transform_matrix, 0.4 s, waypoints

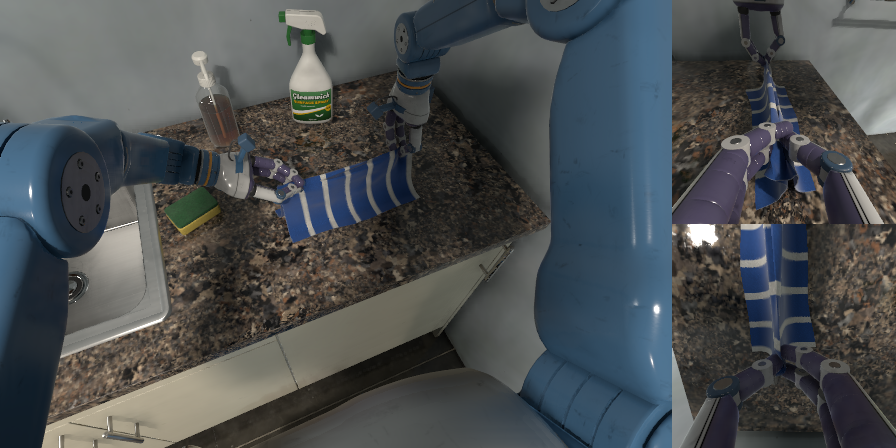R 605 -365 108, 0 -1 -100, 100 7 0, 0, tips 0 -9 145, 12 3 146, -12 2 147. L 588 -130 109, -15 -86 -48, -98 17 1, 0, tips 0 3 146, 12 1 145, -12 -6 148. Camera 147 -28 631, 52 -22 -82, -38 -92 1
right matrix: -0.072 0.997 -0.001 0.605 0.997 0.072 -0.007 -0.365 -0.007 -0.001 -1.000 0.108; gripper: 0.000; thumb: 0.000 -0.009 0.145; index: 0.012 0.003 0.146; middle: -0.012 0.002 0.147
left matrix: -0.077 -0.985 -0.155 0.588 -0.477 0.173 -0.862 -0.130 0.875 0.007 -0.483 0.109; gripper: 0.000; thumb: 0.000 0.003 0.146; index: 0.012 0.001 0.145; middle: -0.012 -0.006 0.148

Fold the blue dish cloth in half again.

right matrix: -0.053 0.999 -0.002 0.601 0.999 0.053 -0.003 -0.366 -0.003 -0.002 -1.000 0.154; thumb: 0.000 0.019 0.128; index: 0.012 -0.020 0.133; middle: -0.012 -0.022 0.133
left matrix: -0.076 -0.985 -0.157 0.589 -0.449 0.174 -0.877 -0.129 0.891 0.004 -0.455 0.155; thumb: 0.000 -0.026 0.126; index: 0.012 0.020 0.134; middle: -0.012 0.020 0.133
